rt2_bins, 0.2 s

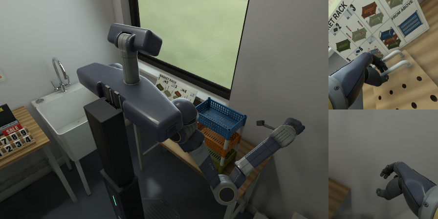R 539 -481 425, 48 0 -88, 88 0 48, 40, tips 15 19 124, 24 74 125, 6 74 125, -10 40 66, -21 39 59. L 481 433 77, 0 0 -100, -100 0 0, 11, tips 15 -33 125, 24 -60 126, 7 -60 126, -10 -40 66, -21 -39 60. Base. Camera -365 -600 1138, 54 58 -62, 72 -70 -3

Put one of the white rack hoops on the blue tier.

0 128 128 128 128 128 128 147 128 128 128 128 128 128 128 128 128 128 128 128 128 128 128 128 128 128 128 128 128 232 128 126 127 128 128 128 128 128 128 128 128 128 128 128 128 128 128 128
